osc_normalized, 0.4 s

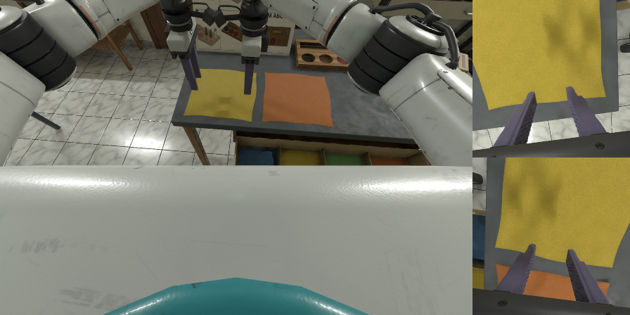R 592 -41 861, 0 0 -100, 100 -8 0, 52. L 611 145 862, 0 0 -100, -100 9 0, 51. Base. Head 0 66. Camera 129 0 1263, 41 0 -91, 0 -100 0

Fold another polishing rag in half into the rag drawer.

[0.071, 0.002, -0.186, 0.000, 0.000, 0.000, 0.18, 0.090, -0.022, -0.188, 0.000, 0.000, 0.000, 0.20, 0.000, 0.000, 0.000, 0.000, 0.000]
